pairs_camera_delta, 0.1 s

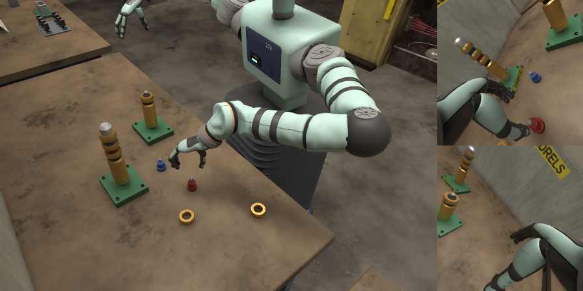R -291 -393 1063, 0 73 68, -75 45 -48, 81, tips 13 -10 103, 18 89 104, 3 89 105. L -80 53 843, -5 73 68, 100 3 4, 51, tips 13 -7 105, 20 -71 105, 6 -71 105. Base. Camera 705, 0 -73 -68

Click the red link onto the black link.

R: position x=+0 y=+0 z=+0 | L: position x=+3 y=+20 z=+10 rotation rx=-0.1 ry=-0.1 rz=-0.4 thumb thumb_x=+0 thumb_y=+0 thumb_z=+0 index index_x=+0 index_y=+0 index_z=+0 | base forward=+0 left=+0 turn_left=+0.0
